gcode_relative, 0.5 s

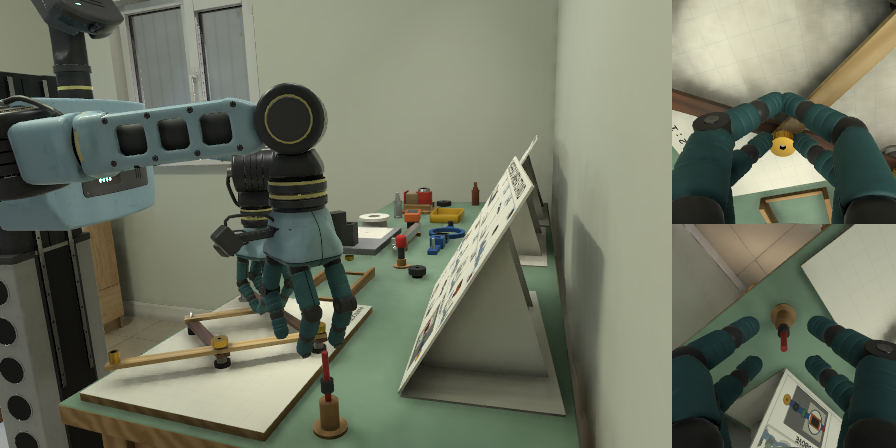R 599 -374 113, 0 0 -100, -70 71 0, 35, tips 19 -26 131, 19 26 131, -19 26 131, -19 -27 131. L 450 -114 42, 0 -1 -100, -90 43 0, 0, tips 19 3 130, 19 -6 131, -19 -16 130, -19 15 130. Base. Camera 743 -838 326, -22 96 -20, 98 21 -5

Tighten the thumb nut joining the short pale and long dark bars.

T1 G91 G1 X0.0 Y0.0 Z0.0 A0.0 B0.0 C0.0 S35.2
T2 G91 G1 X-0.4 Y0.1 Z0.0 A0.0 B0.0 C-0.7 S0.0
